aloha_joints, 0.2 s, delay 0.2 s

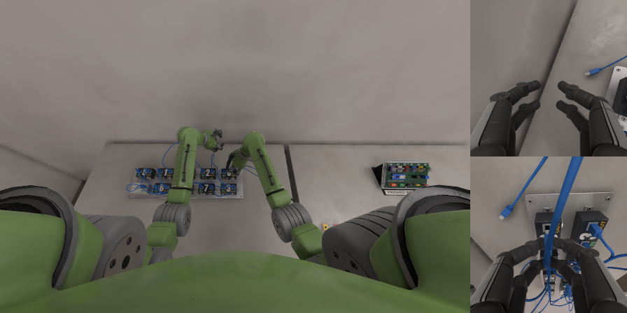R joints -18 -16 53 61 59 -112 -123, 449 21 96, -2 39 -92, -100 0 3, 6, tips 19 -11 146, 18 11 146, -18 5 147, -18 -4 147. L joints -2 -12 45 68 48 -85 39, 594 88 135, 47 -39 -79, -88 -32 -36, 27, tips 19 22 146, 18 -21 147, -18 -21 146, -18 21 147. Torso joints 809. Base. Head 0 60. Camera 99 0 838, 49 0 -87, 0 -100 0
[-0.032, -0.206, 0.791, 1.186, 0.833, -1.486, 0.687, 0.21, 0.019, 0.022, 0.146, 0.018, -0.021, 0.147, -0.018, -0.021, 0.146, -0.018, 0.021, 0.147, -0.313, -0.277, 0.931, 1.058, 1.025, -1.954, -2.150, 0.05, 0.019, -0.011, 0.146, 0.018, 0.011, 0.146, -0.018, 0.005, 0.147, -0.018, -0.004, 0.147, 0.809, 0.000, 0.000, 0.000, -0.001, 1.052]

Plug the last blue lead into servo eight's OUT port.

[-0.032, -0.205, 0.791, 1.186, 0.833, -1.487, 0.687, 0.22, 0.019, 0.021, 0.146, 0.018, -0.022, 0.147, -0.018, -0.021, 0.147, -0.018, 0.021, 0.147, -0.299, -0.263, 0.913, 1.042, 1.044, -1.947, -2.183, 0.00, 0.019, 0.019, 0.127, 0.018, -0.030, 0.116, -0.018, -0.037, 0.113, -0.018, 0.037, 0.112, 0.809, 0.000, 0.000, 0.000, -0.003, 1.053]
